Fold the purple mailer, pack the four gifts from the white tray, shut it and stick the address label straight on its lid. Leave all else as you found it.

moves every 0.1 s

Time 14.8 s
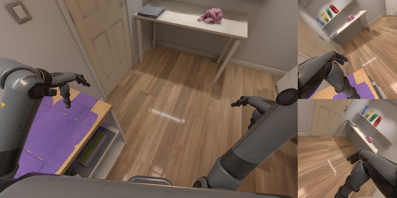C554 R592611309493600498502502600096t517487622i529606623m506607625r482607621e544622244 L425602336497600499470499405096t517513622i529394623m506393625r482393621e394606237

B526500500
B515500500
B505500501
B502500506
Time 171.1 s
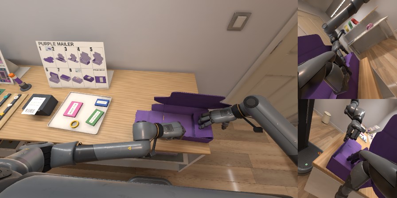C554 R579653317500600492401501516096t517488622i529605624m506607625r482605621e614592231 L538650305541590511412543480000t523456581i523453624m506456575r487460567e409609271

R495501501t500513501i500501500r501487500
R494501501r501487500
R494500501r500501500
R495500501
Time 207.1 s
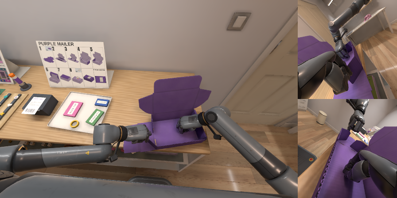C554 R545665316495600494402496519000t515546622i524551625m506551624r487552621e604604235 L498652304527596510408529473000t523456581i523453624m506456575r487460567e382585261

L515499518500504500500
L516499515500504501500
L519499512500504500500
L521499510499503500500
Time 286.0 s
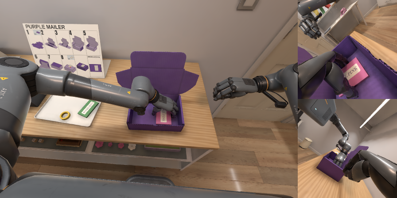C554 R574609331444582497418444511000t515547622i524553625m506552626r487552621e611595245 L522639329500600510400499505082t517503623i528404625m506405625r483406621e412560309

Rt503512495i499489495m500494496 Li500499500r500499500
Rt503514494i499488495m500493496 Li500501500m500498500
Rt504516492i499486494 Li500502500r500501500
Rt504517492m500492496 Lm500497499
Rt504517492i499485494
Rt504518492i499484494 Lm500498500
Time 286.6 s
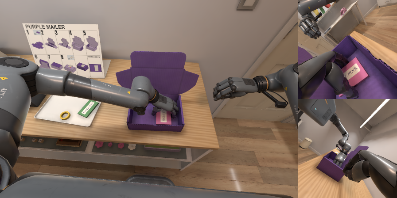C554 R574609331443582497418444511000t515548621i524553625m506553625r487552621e611595245 L521639329500600509400499505085t517504623i528403625m506402624r483403621e412560309

Rt504517492i499485494
Rt504513495i499488495m500493497
Rt503509496i499490496m500494497 Lm500501500
L500491500
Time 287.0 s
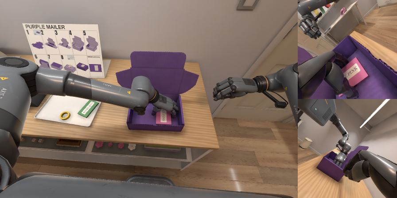C554 R574609331443582497418444511000t515547622i524553625m506553625r487552621e611595245 L521639329499600509400499505085t517504623i528403625m506402624r483403621e412560309

Rt503508497i499491496m500495497 L500470500
Rt503512495i499489495m500494496 L497458500
Rt504514494i499488495m500493496 L491464498e489474496
Rt504517492i499486494m500492496 L487473498
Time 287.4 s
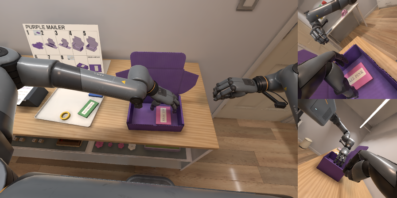C554 R574610331443582497418444511000t515548622i524553625m506552625r487552621e610596245 L519625328499600510400499505085t517504623i528403625m506402624r483403621e409552308

Rt504517492 L486475499
L488481499
L494490499
Rt504516493
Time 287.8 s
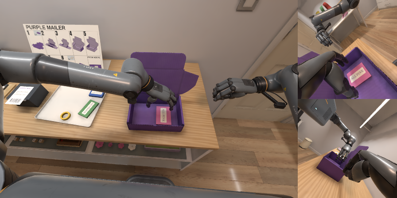C554 R574610331443582497418444511000t515548621i524553625m506553625r487552621e610595245 L515619328499600510400499505085t517504623i528403625m506402624r483403621e404546305

hold
hold
Rt504514494i499487495m500493496
R496500499500500499500t504513494 L493499500500501500500t500494500i500505500m500505500r500505500
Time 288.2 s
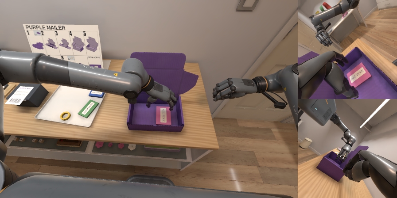C554 R574610331444582497418444511000t515548621i524553625m506553625r487552621e610595245 L515619328499600509400499506084t517504623i528403625m506402624r483403621e404546305

R487501497500500495500t504513495i499488495 L476496499500502500500i499506500
R479501495500500491500t503512495m500493497 L461493497500503500500t500494500i499506500m500505500r501506500
R476501494500500489500 L455492495500503500500i500502500m500501500
R476501494500500489500t503510496i499490496m500494497 L454494496500504500500t500493500i500504500m500503500
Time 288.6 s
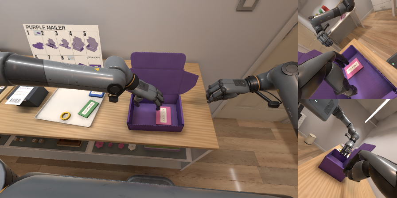C554 R565611329455589496411455511000t515548622i524553625m506553626r487552621e611595243 L499616327500599510400499510072t517497623i528409625m506407624r483409621e394542297

R477502496499500490500t503509496 L453497500499506500500t500499500i500501500
R476503496499500490500 L453500503499507500500
R476502496500499489500t503510496 L453501504499507501500
R475501495500499489500t504514494i499488495m500493496 L452501504500507501500e486492476
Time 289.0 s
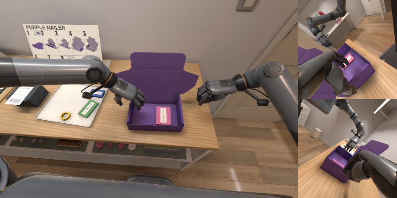C554 R556612328468594495406468511000t515547622i524553625m506552625r487552621e612593243 L481616327501600510402499518069t517496623i527410625m506410624r483410621e384539285

R475501494500500489500i499487495 L452501504500507501500
R476502494499500490500 L452502504499507500500
R477503495499500491500 L452506505499506500500
R478505496500500491500t503512495i499488495m500494497 L452509506500505501500
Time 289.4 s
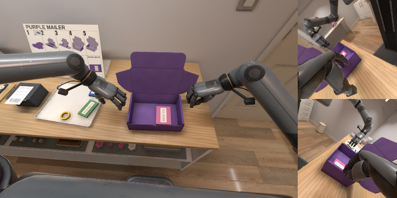C554 R545613325484599494402485511000t515548622i524553625m506552625r487552621e613591247 L458617329502599510404500529069t517496623i527410625m506410624r483410621e379536275

R478505496500499490500i499489495 L453510506500505501500
R478504495500499490500 L454509505499505501500
R478504495500500491500t504513495 L454509506499505501500
R482505496500500493500t504514494i499487495m500493496 L455511506500504500500
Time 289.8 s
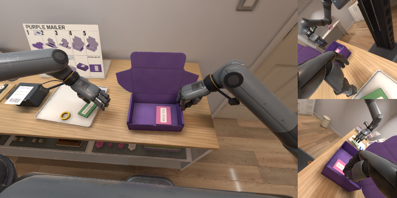C554 R536615323499600493401499510000t515548622i524553625m506552625r487552621e612590253 L439621331503600509407499536069t517496623i527410625m506410624r484410621e377536271

R490507498499500496500 L458515505500504500500e500501500
R497509500t503512495i499488495 L461518504500504501500
R501509500t503510496i499489496m500494497 L463519506500504501500
R501507500 L469517505
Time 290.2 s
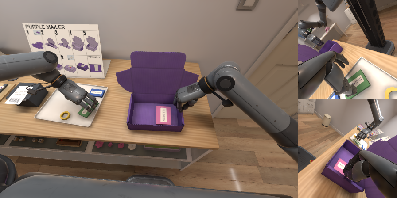C554 R535619323501600492401502510000t515548622i524553625m506552625r487552621e611591255 L422629333503600509409499541069t517496623i527410625m506410624r484410621e377538271

R500504500 L482509502
Rt503509496i499490496
Rt503508497m500495497
Rt503510496m500494497
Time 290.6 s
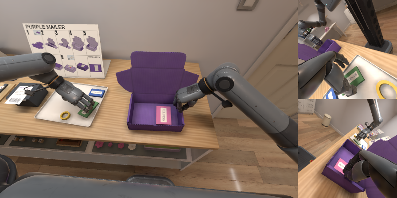C554 R535619323501600492401501510000t515547622i524553625m506552625r487552621e611591255 L419630333503600509409499541069t517496623i527410625m506410624r484410621e377539272

Rt503512495i499489495
hold
Rt504513495
Rt504514494i499488495m500493496 L500500500500501500500
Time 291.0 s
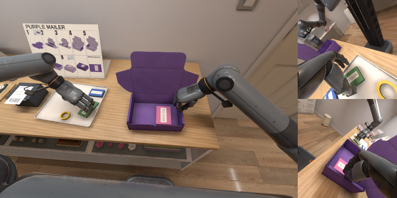C554 R535619323501600492401501510000t515548622i524553625m506553625r487552621e611591255 L419630333503600509409499541069t517496623i527410625m506410624r484410621e377539272

Rt504514494
Rt504513494
hold
Rt504514494
Rt504515493i499486494
hold
hold
Rt504515493m500492496
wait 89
R502501500 L500510498
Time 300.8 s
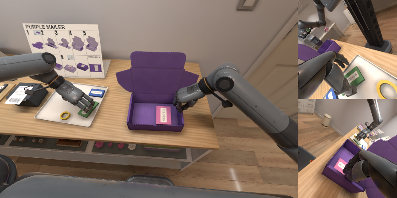C554 R535619323501600492401501510000t515548621i524553625m506553625r487552621e611591255 L419630333503600509409499542069t517496623i527410625m506410624r484410621e377539272

R503503499 L500519496
R502505500 L500520496
R501506500 L500515498
R500507500 L500511499
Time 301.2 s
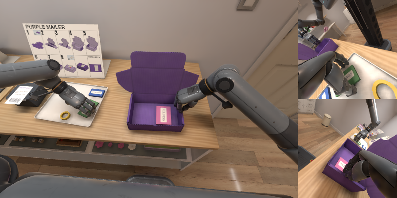C554 R536621323500600493401501510000t515548621i524553625m506552625r487552621e611591254 L419637332503600509409499542069t517496623i527410625m506410624r484410621e378542274

R501509500t504516493 L500507500
R501512500t504518492i499485494 L500504501
R502514500t504519491i499484493m500493497 L501503501
Rt504518491
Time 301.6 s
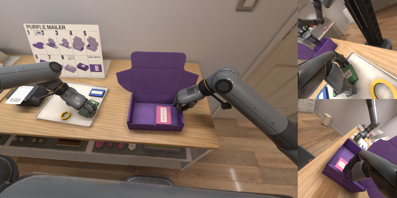C554 R535621324500600494400501510000t516548621i524553625m506551623r487552621e611592255 L419639332503600509409499542069t517496623i527410625m506410624r484410621e378543275

Rt504516493i499486494
Rt504517492i499485493
R502513500
hold
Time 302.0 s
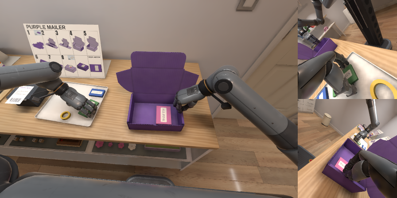C554 R535622324500600494400501510000t515549621i524553625m506551624r487552621e611592255 L419639332504600509409499542069t517496623i527411625m506410624r484410621e378544275

Rt504519491i499484493 Lt500494500i499506500m500505500r500505500
Rm500492497 L501503502
Lm500505500r500505500
Rt504518491 L500503502t500495500i499506500m500505500r500505500
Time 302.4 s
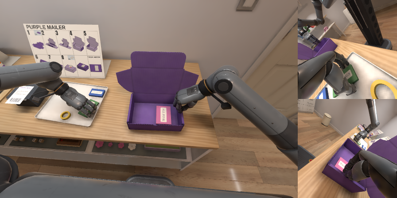C554 R535621324500600494400501510000t515549621i524553625m506552624r487552621e611592255 L419639332504600509409499542061t517492623i527413624m506415624r484414621e378544275

Lt500495500i499506500m500505500r500505500
Lt500495500m500505500r500505500
Lt501500500i499506500m500499500r500505500
Lm500499500r500505500
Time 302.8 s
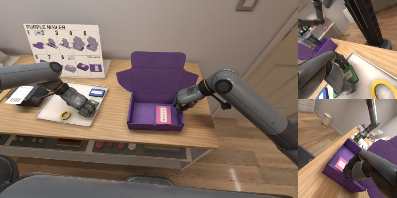C554 R535621324500600494400501510000t515549621i524553625m506552624r487552621e611592255 L419639332504600509409499542057t517490623i527416624m506418625r484420621e378544275

Li499506500r500505500
Lr500499500
Lt500499500i499505500
Li499505500
Li500501500
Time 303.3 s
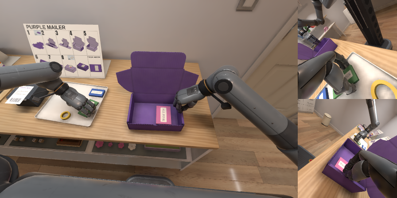C554 R535621324500600494400501510000t515549621i524553625m506552624r487552621e611592255 L420639332504600509409500542057t517491623i527418624m506417625r485421621e378544275

R502510500 L499501502t500492500i500503500m500502500r500501500
R502503501 L499497502t500486500i499507500m500504500
R502495501 L500491502t501483498i499510499m500505499r500502500
R502487500t504517492i499485494m500493497 L501483501r500502500
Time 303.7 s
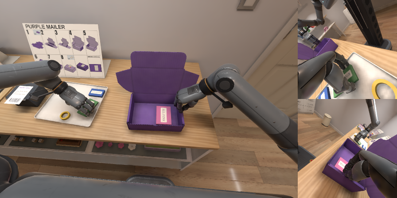C554 R536620323501600492401501510000t515549621i524553625m506552625r487552621e611591254 L419637332503600509409499542053t517487624i527418624m506418625r485422621e378542273

R501485499t504514494i499487495 L500484500t501484498i499511499m500506499r500502500
R500491499t504512495m500493497 L500491499m500506499r500502500
Rt503511496i499489495m500494497 Li499511499r500502500
Rt503509496i499490496
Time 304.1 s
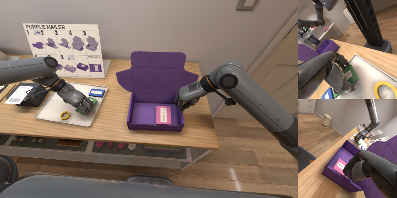C554 R536616323501600492401501510000t515548622i524553625m506552625r487552621e611590255 L419633332503600509409499542052t516488623i527419624m506418625r485423621e377541272

Rt503508497i499491496m500495497
Rt503509496i499489496m500494497 L500500500
Rt503512495i499488495 Lt503484498r500502500
hold
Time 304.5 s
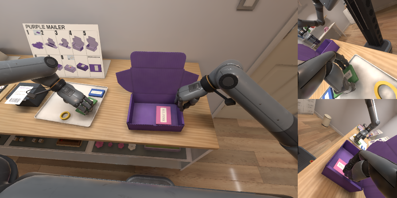C554 R536617323501600492401501510000t515548622i524553625m506552625r487552621e611590255 L419633332503600509409499542052t517488623i527419624m506418625r485423621e377541272

hold
hold
hold
hold
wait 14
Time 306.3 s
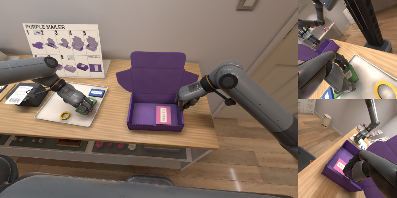C554 R536617323501600492401501510000t515548622i524553625m506553625r487552621e611590255 L419633332503600509409499542052t518488623i527419624m506419625r485424621e377541272

R510496500501500503500 L511489498500498500500
R519492499501500507500 L522479496500497500500
R524490498501500508500 L528474494500496500500
R524490499500500509500 L530474493500496500500
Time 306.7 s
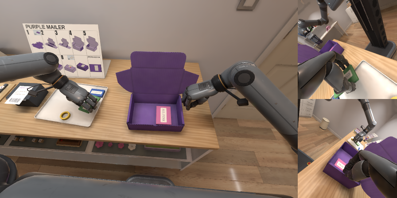C554 R543613323491599494401492510000t515548622i524553625m506553625r487552621e613589250 L428625330502600509407499537052t518488623i527419624m506419625r485424621e376537269

R526490503500500510500 L535477494500495500500
R529491507500500511500 L541481493500493499500
R531491508500500512500 L545482493501492499500e501491498
R531490508500500512500 L546482492501492499500t500484498
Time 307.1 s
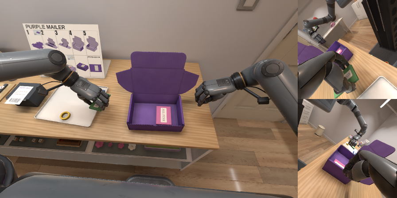C554 R554610325477597494403477510000t515548622i524553625m506553625r487552621e615590244 L444618328502599510404499529052t518488623i527419624m506419625r485424621e377534267

R528491513501500512500 L549488493501491499500
R523493518501500512500 L551495493501491500500
R519494521500499512500 L552498494500490500500
R519494522500499511500 L551499494500491499500
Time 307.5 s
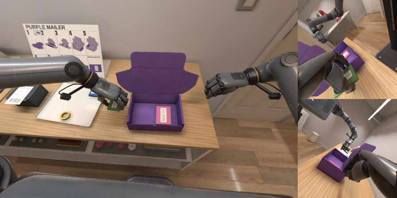C554 R565606333457590495410458509000t515548622i524553625m506553625r487552621e613592247 L468614325500599511401498514052t517488623i527419624m506419625r485424621e378535272

R516494519500500510500 L549500494500493499500e510506525
R513494516500501509500 L546502496501495499500
R511494516501500508500 L544503497501496499500
R510494515501500507500 L543506497500497499500
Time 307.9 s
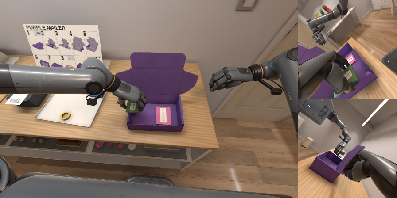C554 R570603341445584496416446508000t515548622i524553625m506553625r487552621e610592254 L487615324500599511400499507052t517488623i527419624m506419625r485424621e383539284

R506496510500500504500 L539517499e521516531
Re501499503 L532529500t502484498
L518539500501500500500
L505543500
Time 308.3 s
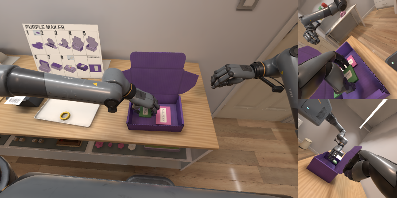C554 R571602342444582496418444509000t515548622i524553625m506553625r487552621e609591257 L499628323499599510400499506052t517488623i527419624m506419625r485424621e391546295

L499539500
L498530500
L499520500
L500513500
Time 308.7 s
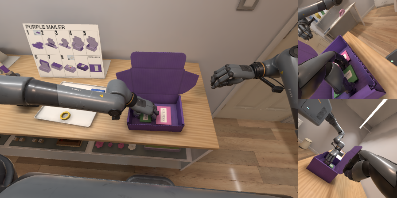C554 R572602342444583496417444509000t515548622i524553625m506553625r487552621e610591257 L499638323500599511400499506052t517488623i527419624m506419625r485424621e394555296

L500507500
hold
hold
R500500501
hold
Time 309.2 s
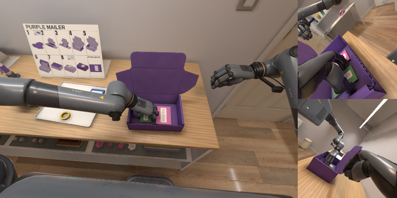C554 R572602342444583496417444509000t515548622i524553625m506553625r487552621e609591257 L499639324501599512400500506052t517488623i527419624m506419624r485424621e394556297

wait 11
Lt501491500i500506500m500503500
L498502500t500499500i500501500m500501500r500501500
Lt500501500i500499500m500499500r500499500
Lt500501500i500498500m500498500r500498500
Lt500502500i500498500m500498500r500497500
Lt500502500i500497500m500497500r500496500
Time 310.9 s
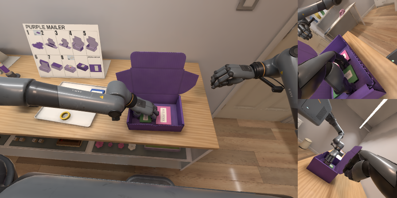C554 R572602342444583496417444509000t515548622i524553625m506553625r487552621e609591257 L499639324500599512400500506057t517490624i527417625m506417625r485424620e393556296

Lt500505500i501494500m500495500r499489501
Li501493500r499487500
Li501493500r499491500
L499499500i501494500r500498500
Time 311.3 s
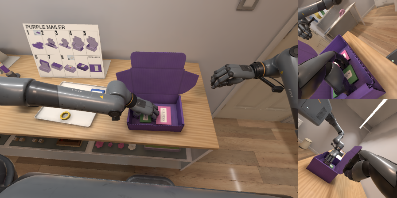C554 R572602342444583496417444509000t515548622i524553625m506553625r487552621e610591257 L499640324500599511400500506066t517495624i527412625m506412625r484411621e394556296

L499483500
L499462500i500501500
L496450499499497500500i500503500
L491451498498494501500i500503500
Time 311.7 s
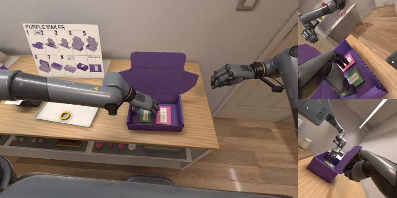C554 R572602342444583496418444509000t515548622i524553625m506553625r487552621e609591257 L498626324500599511400500504068t517495624i528410625m506412625r484412621e391548294

L478466499498489501500t500499500i500502500
L467483499499486500500
L471494499500488500500
L482497500500493500500
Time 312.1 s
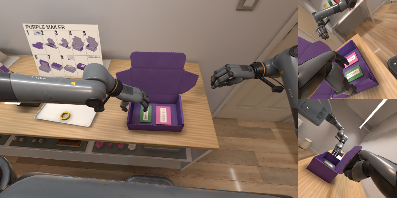C554 R572602342444583496418444509000t515548622i524553625m506553625r487552621e610591257 L487616324498600510401499487066t517495624i527412625m506412625r484412621e383540283

L490499500499496500500
L496500499499497500500e495508492
L497499498500498500500e491526488
Re501498500 L491498500500497500500e488537481
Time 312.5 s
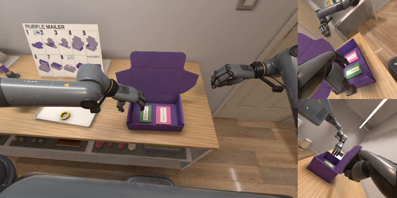C554 R571602342444582496418444509000t515548622i524553625m506553625r487552621e609591257 L484616324498600509402499482066t517495624i527412625m506412625r484412621e379544278

Re501498501 L488499500500496500500e490540479
L492499499500497500500e494543481
L492498500501496500500e497544479
L484498504500493501500e495532475
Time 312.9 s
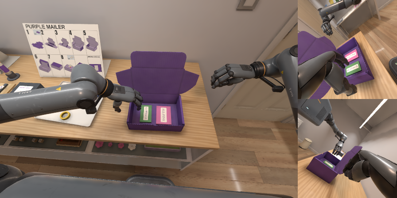C554 R572602342444583496417444509000t515548622i524553625m506553625r487552621e610591257 L480615324498600509403500477066t517495624i527412625m506412625r484412621e376562269

L474499508500489501500
L469500510500486500500
L469501511499485500500
L470501511499485500500e494480483
